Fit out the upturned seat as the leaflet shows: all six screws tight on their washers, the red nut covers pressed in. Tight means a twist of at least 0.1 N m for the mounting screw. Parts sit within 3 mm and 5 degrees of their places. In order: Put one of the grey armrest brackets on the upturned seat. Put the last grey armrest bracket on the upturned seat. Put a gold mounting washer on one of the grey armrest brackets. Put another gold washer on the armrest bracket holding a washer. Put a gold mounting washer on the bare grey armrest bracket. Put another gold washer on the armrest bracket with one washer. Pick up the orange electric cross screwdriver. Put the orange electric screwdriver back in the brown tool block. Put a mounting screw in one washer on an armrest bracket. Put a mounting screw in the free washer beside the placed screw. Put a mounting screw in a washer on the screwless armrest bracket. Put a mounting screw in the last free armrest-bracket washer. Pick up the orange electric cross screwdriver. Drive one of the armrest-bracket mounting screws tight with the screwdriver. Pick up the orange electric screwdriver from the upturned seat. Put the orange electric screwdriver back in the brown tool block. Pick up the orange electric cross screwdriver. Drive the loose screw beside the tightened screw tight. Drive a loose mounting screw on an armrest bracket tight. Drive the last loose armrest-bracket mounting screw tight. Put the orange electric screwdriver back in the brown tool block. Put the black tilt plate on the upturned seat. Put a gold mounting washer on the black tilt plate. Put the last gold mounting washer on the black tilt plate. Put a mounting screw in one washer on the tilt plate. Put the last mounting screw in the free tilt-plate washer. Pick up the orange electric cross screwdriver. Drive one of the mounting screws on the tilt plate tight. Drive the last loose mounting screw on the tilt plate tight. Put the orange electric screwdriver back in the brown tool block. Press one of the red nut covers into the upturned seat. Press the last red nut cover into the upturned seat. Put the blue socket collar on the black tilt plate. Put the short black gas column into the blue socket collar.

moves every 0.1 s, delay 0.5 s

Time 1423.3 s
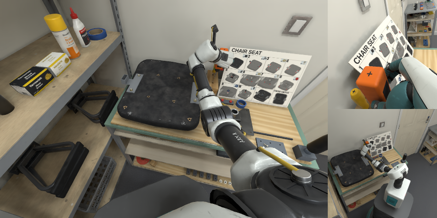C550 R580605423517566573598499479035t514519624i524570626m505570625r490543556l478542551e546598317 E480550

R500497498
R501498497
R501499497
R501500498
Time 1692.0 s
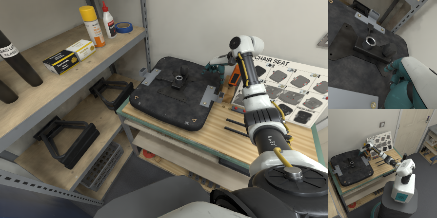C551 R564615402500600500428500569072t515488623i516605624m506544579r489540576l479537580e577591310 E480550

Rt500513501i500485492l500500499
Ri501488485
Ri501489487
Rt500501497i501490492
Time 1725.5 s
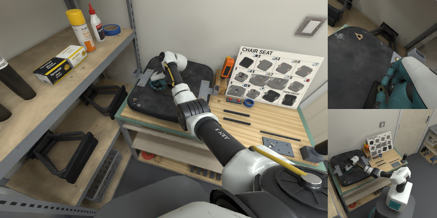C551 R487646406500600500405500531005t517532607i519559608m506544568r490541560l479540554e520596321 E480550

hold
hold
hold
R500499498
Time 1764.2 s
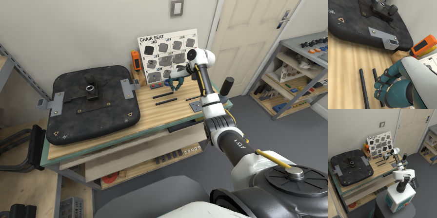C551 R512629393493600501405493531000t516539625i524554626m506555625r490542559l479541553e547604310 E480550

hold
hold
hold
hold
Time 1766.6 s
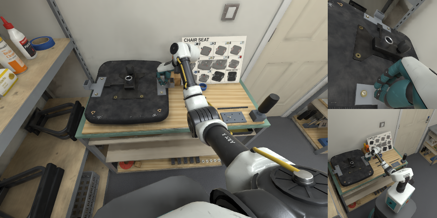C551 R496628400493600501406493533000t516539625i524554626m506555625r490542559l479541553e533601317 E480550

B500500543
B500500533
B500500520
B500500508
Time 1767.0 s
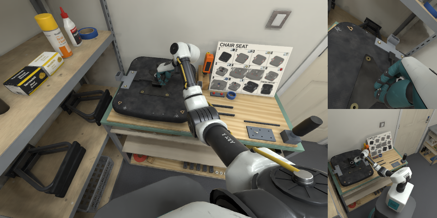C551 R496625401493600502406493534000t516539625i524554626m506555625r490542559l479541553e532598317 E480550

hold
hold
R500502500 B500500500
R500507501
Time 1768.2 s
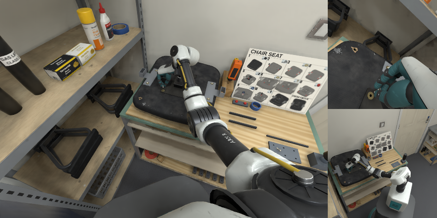C551 R496634404493600502407493536000t516539625i524554626m506555626r490542559l479541553e530602319 E480550

R500502499499500501500
R500506499498500502500
R501508500498500502500
R501506500498500502500
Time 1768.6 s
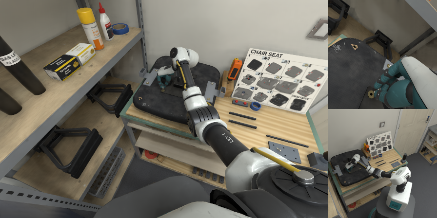C551 R495636405493600502407492536000t516539625i524554626m506555626r490542559l479541553e529602319 E480550

hold
hold
R499498498
hold
hold
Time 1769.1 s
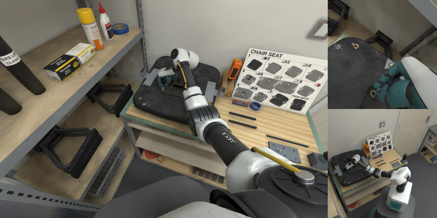C551 R496639405491600500407491536000t516539625i524554626m506555626r490542559l479541553e530601319 E480550

Rt499508497i499496498
hold
R499499499
hold
R499499499
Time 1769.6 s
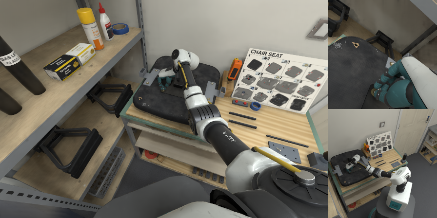C551 R496640405490599499407491536000t516539625i524554626m506555626r490542559l479541553e530601320 E480550

R499500499
hold
R500500498
Rt501503499i500499500
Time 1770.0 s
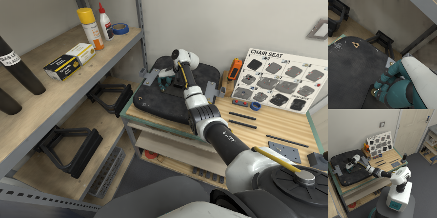C551 R496640405490599499407491536000t515539625i524554626m506555626r490542559l479541553e530601320 E480550

R500500499
hold
R499500499
R499500499
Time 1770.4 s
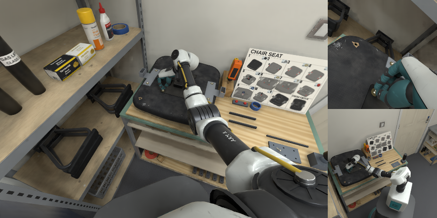C551 R496641405490599499407491536000t514543623i523551625m506553625r490542559l479541553e530600320 E480550

R500501499
R500498499
hold
hold
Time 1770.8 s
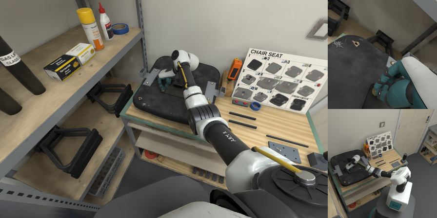C551 R496641406490599499407491536000t515543623i523552625m506553625r490542559l479541553e530600320 E480550

hold
hold
hold
R499497498
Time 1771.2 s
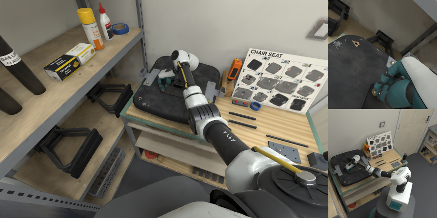C551 R496642406490599499407491536000t515543623i523552625m506553624r490542559l479541553e530600320 E480550

R499496498t500499500i500502500m500502500r500499502l500500501
R499495498t500491501i501510501m500508500r500500502l500500503
R499494498t500486501i501513501m500512500r500497504l500499503
R499493498t500487501i500511500m500511501r500498504
R499492498i500506500l500500502
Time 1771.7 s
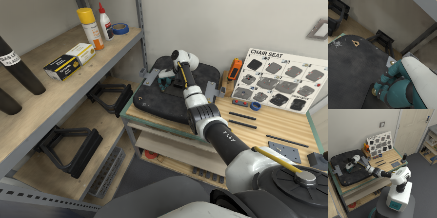C551 R496641406490599499407491536000t515543623i523552625m506553625r490542559l479541553e530600320 E480550

R500490499r500500502l500500502
R500489499i500501500
Rt500499500r500501501
R499496498r500501501l501500501
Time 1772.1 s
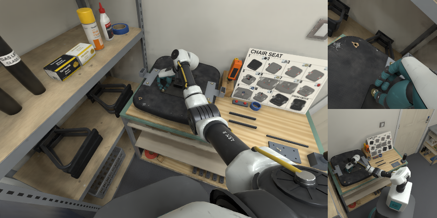C551 R496640406490599499407491536013t515534624i524562626m506562625r490540562l478540556e530600320 E480550

Rr500501501
hold
Rl500499501
R500494497
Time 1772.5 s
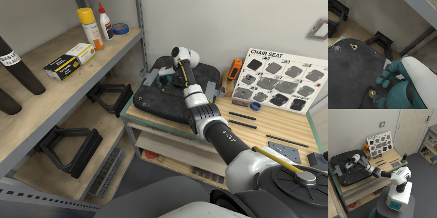C551 R496637406490599499407491536022t515529625i524565626m506566626r490539565l478540558e530600320 E480550

R502486495
R507482494499503501500
R513483492497508503500
R517488491495513504500
R518492491494515505500
R516495492494515506500
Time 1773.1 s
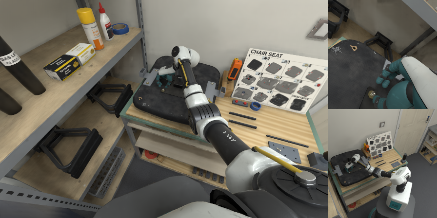C551 R496636405490599499407491536022t515528624i524566625m506566626r490540566l479539560e530600320 E480550

R516496493494516505500
R516497493494516505500
R515498493494516505500
R515499493494516506500
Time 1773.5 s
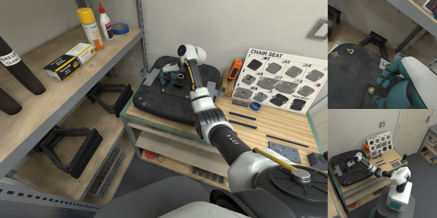C551 R501630402485599496413489548022t515528624i524566625m506566626r490540566l478539560e536604318 E480550

R515499493494516506500
R516499493494516505500
R515499493494515505500
R515498493494515505500
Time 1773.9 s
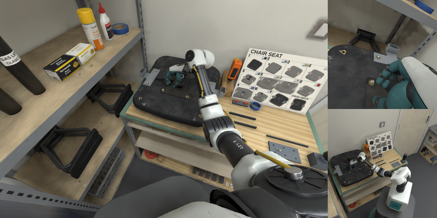C551 R508629400476597492427488567022t515528624i524566625m506566626r490540566l478539560e544609313 E480550

R515498492494515505500
R516498492494516505500
R516499492494516505500
R514499493494515505500
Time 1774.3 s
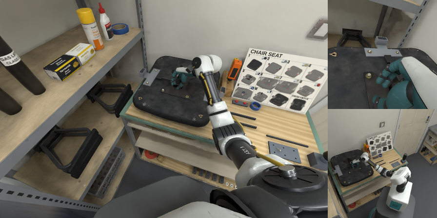C551 R514630397467594490445489583022t515528624i524566625m506566626r490540566l478539560e552613308 E480550

R513499495495513504500
R510499496496511504500
R507499496497508503500
R504499496498505502500
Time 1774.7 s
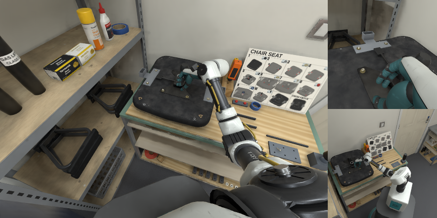C551 R520629395458590491466494594022t515528624i524566625m506566626r490540566l478539560e561615302 E480550

hold
hold
hold
hold
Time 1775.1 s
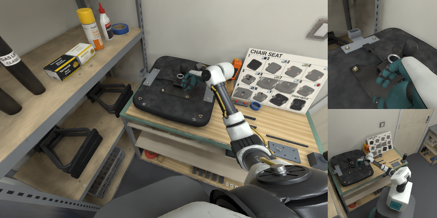C551 R525630393451587493483499599022t515528624i524566625m506566626r490540566l478539560e567615298 E480550

hold
B500501495
B500502486
B500503475
B499505465
B499507456
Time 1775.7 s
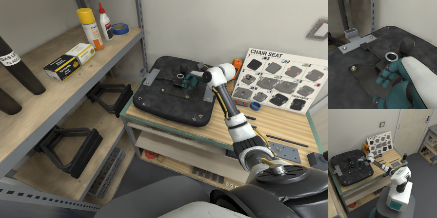C551 R526630392450586493486500599022t515528624i524566625m506566626r490540566l478539560e569615296 E480550

B500508448
B500508440
B499509434
B499510428
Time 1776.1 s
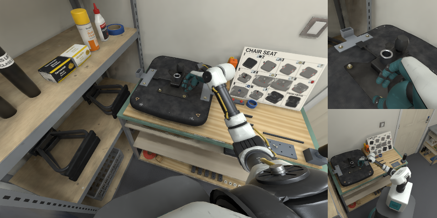C551 R528630392449586494487500599022t515528624i524566625m506566626r490540566l478539560e569615295 E480550

B500511426
B500511422
B500512419
B499511421
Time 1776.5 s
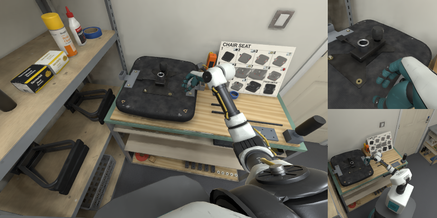C551 R531629391449586495489500599022t515528624i524566625m506566626r490540566l478539560e572615294 E480550

B499511421
B500511426
B500510430
B500509435
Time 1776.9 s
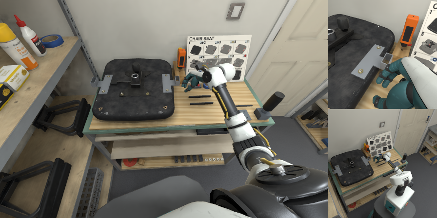C551 R536628389449586495489500599022t515528624i524566625m506566626r490540566l478539560e576613291 E480550

B499508442
B499507449
B500506458
B500505466
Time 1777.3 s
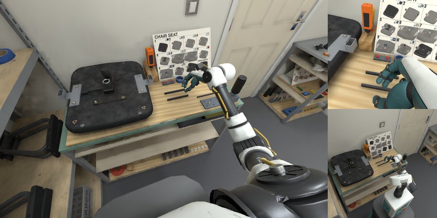C552 R532626389449586495490500599022t515528624i524566625m506566626r490540566l478539560e571611292 E480550

B500504476
B500502486
hold
hold
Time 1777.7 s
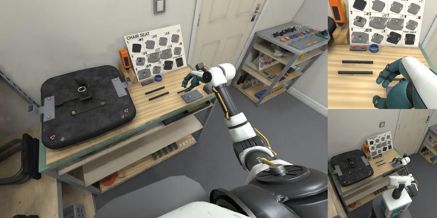C551 R533629392449586494488500599023t515528624i524566625m506566626r490540566l478539560e575614295 E480550

hold
hold
hold
Rt500499500i500501500
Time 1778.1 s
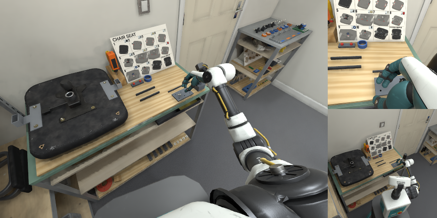C551 R527629389450586493486500599022t515528624i524566625m506566626r490540566l478539560e571614293 E480550

Rt500493501i499509502m499493495
Rt500479502i497523502m499482480
Rt500470501i494532500m499480465
Rt500468498i495530497m500486459
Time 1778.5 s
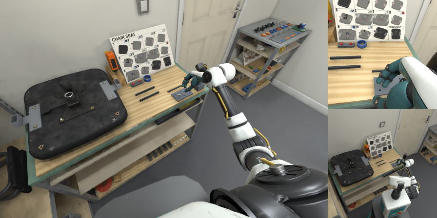C551 R527629389450586493486500599022t515528624i524566625m506566626r490540566l478539560e570614293 E480550

Rt501478496i496518496m501495470
Rt500489497i496507497m501498487
Rm501500494
hold
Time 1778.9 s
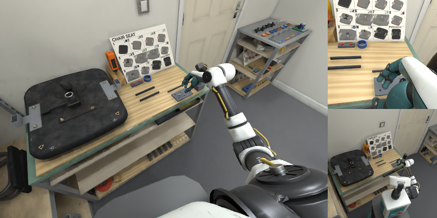C551 R527629389450586493486500599031t515521626i523575627m506557619r490540566l478539560e570614293 E480550

Ri500504499
hold
hold
hold
